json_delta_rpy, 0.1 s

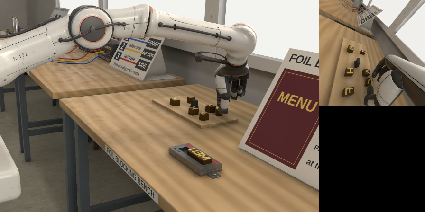R 845 -44 28, 3 4 -100, 58 81 5, 18, tips 24 39 155, 24 94 157, 9 62 105, -14 57 94, -30 55 85. Camera 52 -937 393, 50 81 -29, 86 -52 3

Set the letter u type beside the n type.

{"arm": {"position": {"x": -0.1, "y": -0.3, "z": -2.4}, "grip": 0.08, "thumb": {"thumb_x": 0.0, "thumb_y": 3.0, "thumb_z": 0.0}, "index": {"index_x": 0.0, "index_y": -2.0, "index_z": 0.0}}}
